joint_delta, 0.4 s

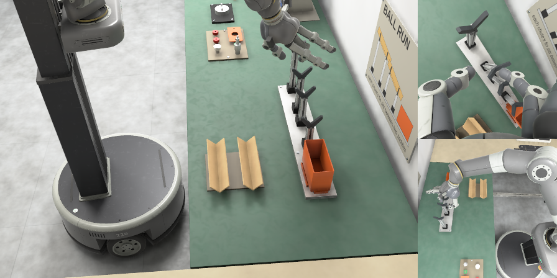R joints 48 40 17 85 3 49 -18, 673 -331 228, 41 15 -90, 70 -69 21, 44, tips 0 -35 175, 30 124 157, 0 32 178, -30 125 157. Torso joints 803. Camera 234 -1493 1068, 10 71 -70, 98 -18 -5

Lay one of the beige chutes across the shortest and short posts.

R461395405633503355654501t500499500i500500501m500500500r500500500
